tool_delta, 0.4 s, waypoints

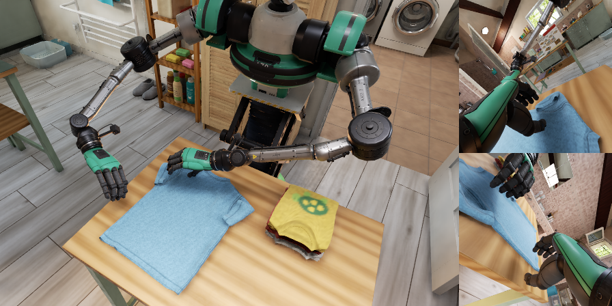R -298 690 516, 10 86 -50, 79 -38 -48, 50, tips 15 15 125, 21 79 125, 4 80 125, -13 80 122, -28 82 109. L -110 686 613, -48 87 10, 86 49 -17, 45, tips 15 -17 124, 21 -77 125, 4 -76 125, -12 -77 122, -27 -79 109. Base. Camera 745, 4 70 71, 100 -6 0

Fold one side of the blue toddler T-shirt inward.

R499499499500500500501t500500500i500500500m500499500r500501500l500500500 L522469526485501502490t500490499i500506500m500504500r500502500l500504500 B500500500
